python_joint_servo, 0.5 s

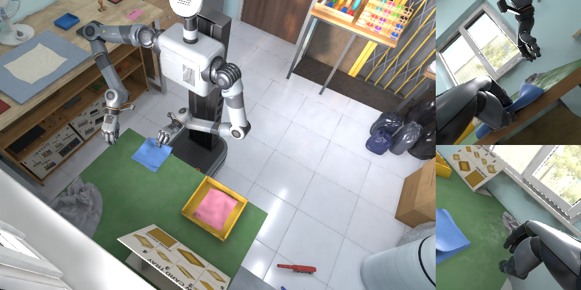R joints 41 79 -79 129 3 -39 81, 503 -148 98, 19 7 -98, 90 38 21, 25, tips 17 26 123, 25 68 124, 6 67 124, -13 40 67. L joints 6 33 -85 101 -78 -83 111, 360 12 16, 74 1 -67, -67 -1 -74, 1, tips 17 -32 123, 24 -51 124, 6 -50 124, -13 -41 62. Torso joints 658. Base. Camera 894 627 1274, -48 -24 -84, -55 83 8
right.servo_j([0.723, 1.382, -1.374, 2.258, 0.051, -0.687, 1.415])
right.gripper.move(0.025)
right.move_thumb(0.017, 0.026, 0.123)
right.move_index(0.025, 0.068, 0.124)
right.move_middle(0.006, 0.067, 0.124)
right.move_ring(-0.013, 0.040, 0.067)
left.servo_j([0.108, 0.568, -1.483, 1.755, -1.356, -1.455, 1.932])
left.gripper.move(0.001)
left.move_thumb(0.017, -0.032, 0.123)
left.move_index(0.024, -0.051, 0.124)
left.move_middle(0.006, -0.050, 0.124)
left.move_ring(-0.013, -0.041, 0.062)
torso.move(0.658)
base.move(0.000, 0.000, 0.000)

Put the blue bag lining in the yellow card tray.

right.servo_j([0.724, 1.383, -1.374, 2.259, 0.052, -0.687, 1.415])
right.move_index(0.026, 0.068, 0.124)
right.move_middle(0.006, 0.068, 0.125)
left.servo_j([0.160, 0.626, -1.287, 2.169, -0.878, -1.422, 1.487])
left.gripper.move(0.000)
left.move_thumb(0.018, -0.042, 0.121)
left.move_index(0.024, -0.044, 0.123)
left.move_middle(0.006, -0.045, 0.122)
